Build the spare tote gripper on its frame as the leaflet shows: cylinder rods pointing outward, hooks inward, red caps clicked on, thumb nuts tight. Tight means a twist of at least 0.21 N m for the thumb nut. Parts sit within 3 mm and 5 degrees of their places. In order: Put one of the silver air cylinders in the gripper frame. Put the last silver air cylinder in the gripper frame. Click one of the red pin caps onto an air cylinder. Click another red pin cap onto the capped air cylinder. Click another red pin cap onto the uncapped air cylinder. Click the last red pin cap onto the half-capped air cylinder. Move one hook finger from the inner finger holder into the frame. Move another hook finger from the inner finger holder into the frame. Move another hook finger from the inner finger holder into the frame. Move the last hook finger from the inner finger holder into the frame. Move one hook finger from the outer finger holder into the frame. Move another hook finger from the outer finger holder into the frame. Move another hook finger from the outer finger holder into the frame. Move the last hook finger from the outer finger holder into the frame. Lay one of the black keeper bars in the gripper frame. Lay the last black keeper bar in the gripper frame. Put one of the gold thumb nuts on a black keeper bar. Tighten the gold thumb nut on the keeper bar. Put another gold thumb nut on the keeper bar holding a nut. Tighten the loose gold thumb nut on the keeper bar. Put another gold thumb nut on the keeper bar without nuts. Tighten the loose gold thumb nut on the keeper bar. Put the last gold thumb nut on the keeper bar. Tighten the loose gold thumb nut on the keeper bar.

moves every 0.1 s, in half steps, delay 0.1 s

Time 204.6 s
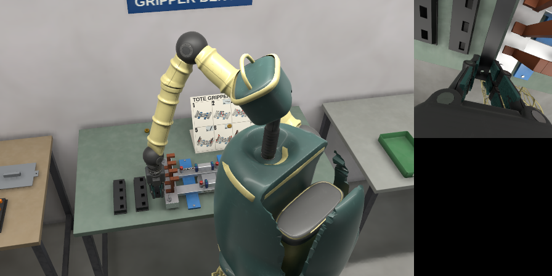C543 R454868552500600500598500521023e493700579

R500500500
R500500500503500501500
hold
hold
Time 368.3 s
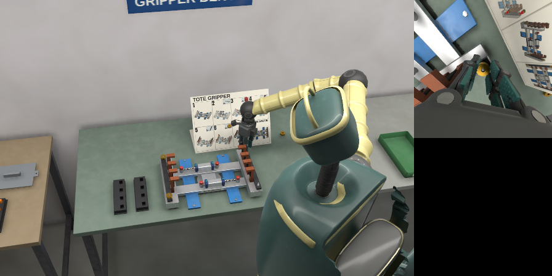C543 R558873636500600500561500579023e658756610

R499498498500500500491
hold
hold
R499500498500544500500e500504500
R499500498500586500500
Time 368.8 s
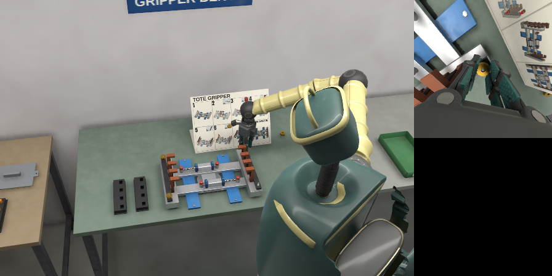C543 R558873636500600500564500577023e658756610

R499500498500600500500e500502500
R499500498500600500500
R502500499501602502500e502502499
R501500497500602500500e504504500
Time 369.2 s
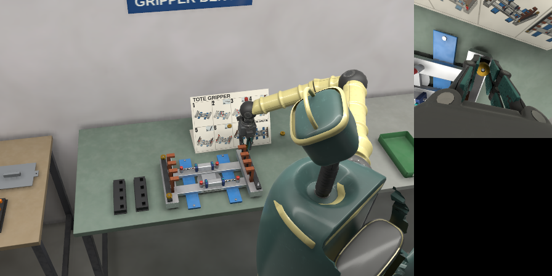C543 R558873636500600500599500511023e658756610

R501500497500600500500
R499500498501600502500e502498499
R499500498502602499500e502506499
R499500498502600499500
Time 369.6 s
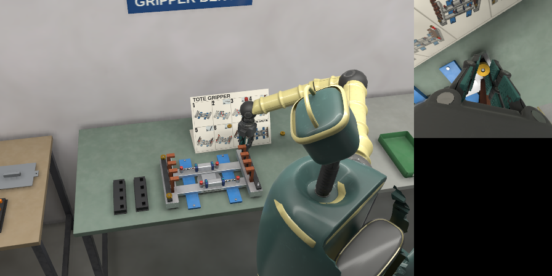C543 R558873636500600500579500438023e658756610

R501500497501600502500e500500500
R501500497501602502500
R501500497502602499500e500502500
R501500497502600499500
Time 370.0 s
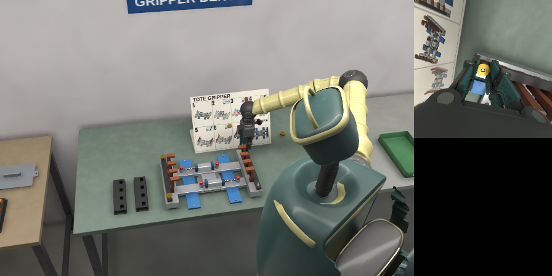C543 R558873636500600500513500401023e658756610

R501500497500600500500e502502499
R501500497500600500500e500504500
R501500497502602499500
R501500497500602500500e500502500
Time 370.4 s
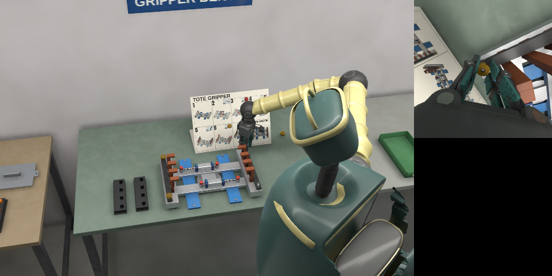C543 R558873636500600500441500419023e658757610

R501500497500602500500
R501500497500600500500e500504500
R501500497502600499500
R501500497502602499500e503504501
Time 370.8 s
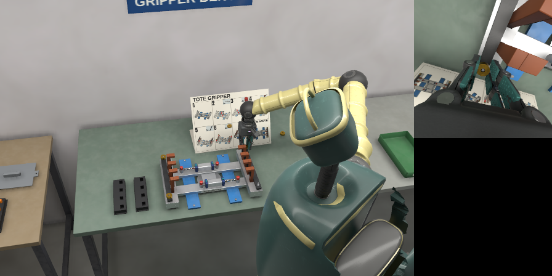C543 R558873636500600499401500484023e658757610

R501500497500602500500
R501500497500600500500e500502500
R499500498500600500500
R499500498501600502500e502502499
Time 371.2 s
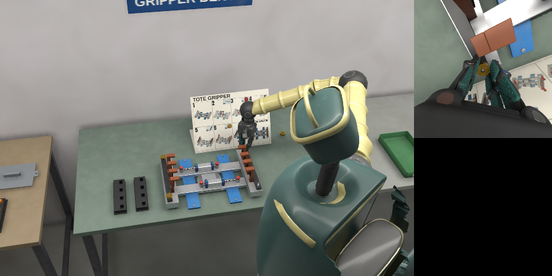C543 R558873636500600499418501557023e658757610

R499500498503602501500e502502499
R501500497502590499500
R501500497502566499500
R501500497500540500514e504504500
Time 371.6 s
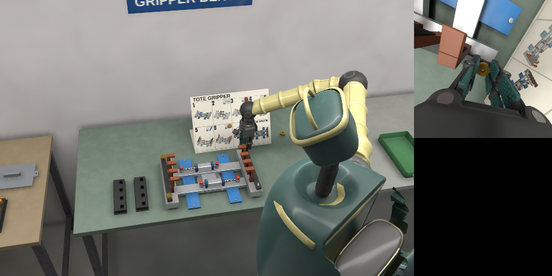C543 R558873636500600499474501597023e658757610

R499500498500518500510
R499500498
hold
R499496498502480499500
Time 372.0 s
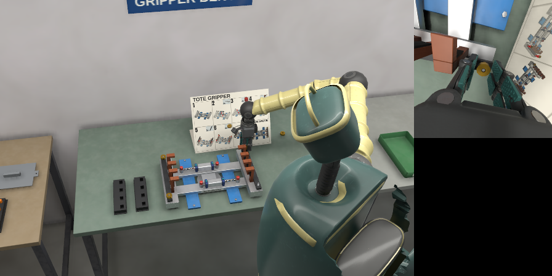C543 R558873636500600499487501599033e659758610

R499498498500440500500
R499498498500410500500e502504499
R500498500500400500500
R500498500500400500500
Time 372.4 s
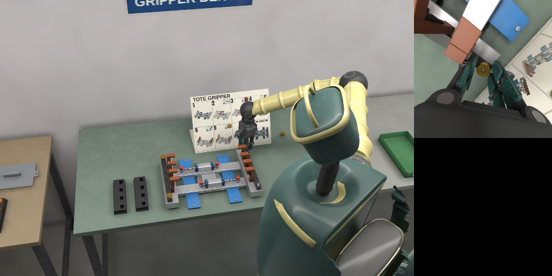C543 R558873636500600500441500581033e659758610

R498498501500398500500e500498500
R499500498499398498500
R499500498499400498500e500498500
R497498499500400500500
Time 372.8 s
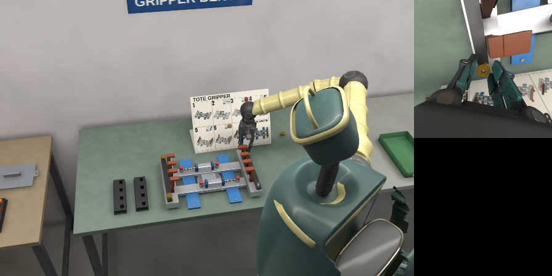C543 R558873636500600500401500517033e659757610

R499498498499398498500e500500500
R499498498499400498500
R500500500499400498500e500500500
R500498500500400500500
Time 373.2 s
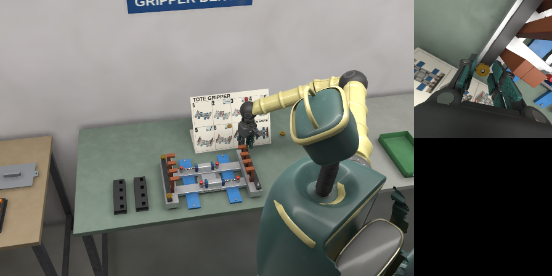C543 R558873636500600500418500443033e658757610

R499500498498398501500e500500500
R499498498499398498500
R499500498499398498500e498502501
R499498498500398500500
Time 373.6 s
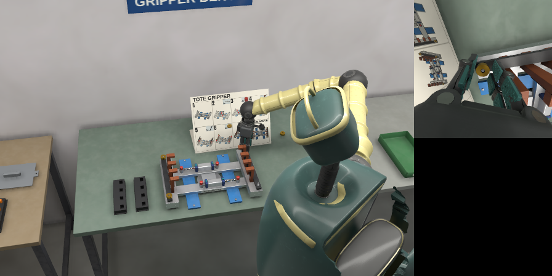C543 R558873636500600500482500402033e658756610

R500500500500400500500e502502499
R500498500500400500500
R499498498499400498500e498502501
R497498499500398500500
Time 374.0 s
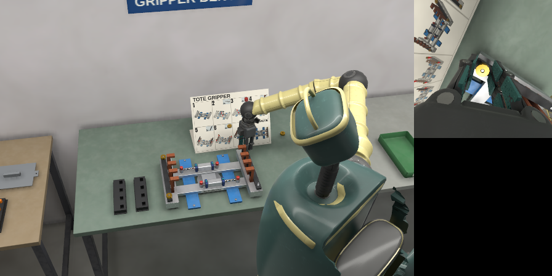C543 R558873636500600500555500417033e658757610

R499500498500398500500e500500500
R499500498500400500500
R499498498499400498500e498504501
R500498500499400498500
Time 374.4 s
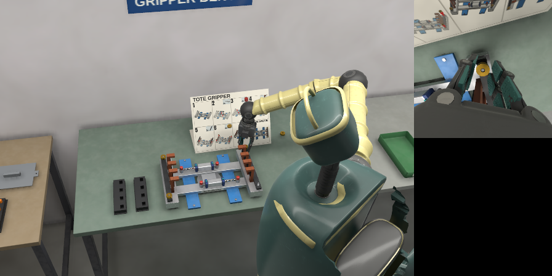C543 R558873636500600500598500479033e658756610

R500500500498400501500
R499498498498400501500e500502500
R499498498500400500500
R501500497500418500500
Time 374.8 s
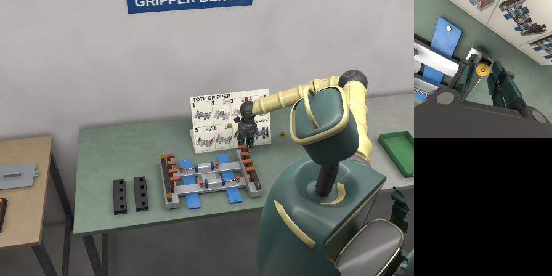C543 R558873636500600499585500553033e658756610

R499498498500444500482e500500500
R499498498500470500500
hold
hold
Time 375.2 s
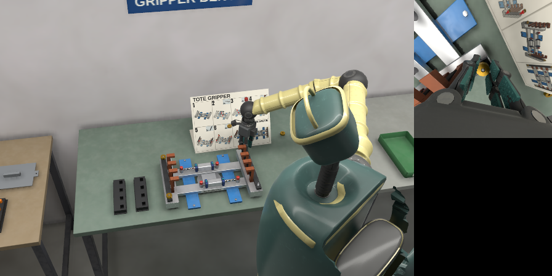C543 R558873636500600500560500580023e658756610

hold
hold
R499500498500544500500
R499500498500588500500e500500500
R499500498502600499500
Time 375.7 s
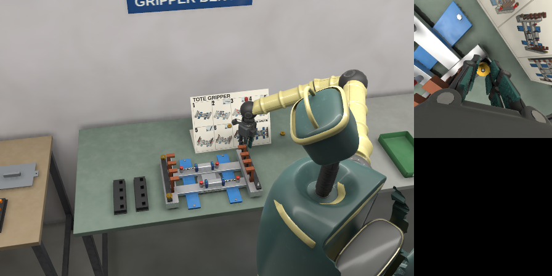C543 R558873636500600500577500564023e658756610

R499500498502602499500e500502500
R499500498500602500500
R500500500500602500500e500504500
R500500500500600500500
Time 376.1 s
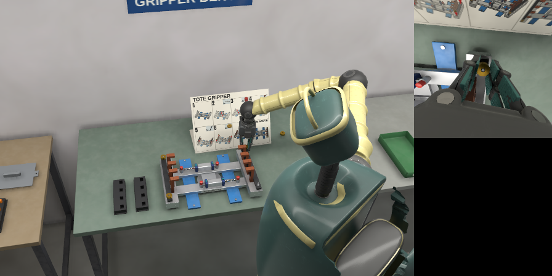C543 R558873636500600500600500491023e658756610

R502500499502604499500e500502500
R499500498502602499500
R501500497500602500500e500502500
R499500498501602502500
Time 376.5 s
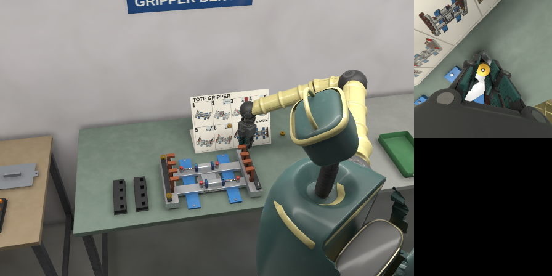C543 R558873636500600500565499424023e658756610

R501500497503604501500e504504500
R501500497502602499500
R501500497500602500500e500504500
R501500497500602500500
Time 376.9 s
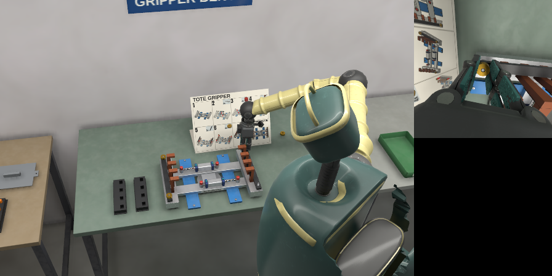C543 R558873636500600500491500400023e658756610

R501500497500602500500e500506500
R501500497500604500500
R501500497502604499500e500500500
R501500497502600499500
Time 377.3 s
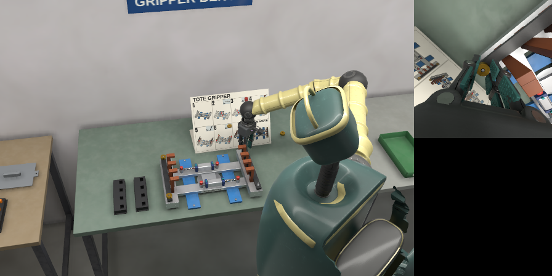C543 R558873636500600499423500436023e658757610

R501500497500602500500e500500500
R501500497500604500500e500502500
R501500497500602500500
R501500497502602499500e500504500
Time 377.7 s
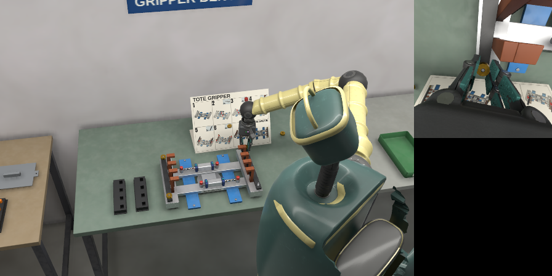C543 R558873636500600499400500509023e658757610

R501500497502602499500
R501500497501604502500e502502499
R501500497501602502500e504504500
R501500497502600499500
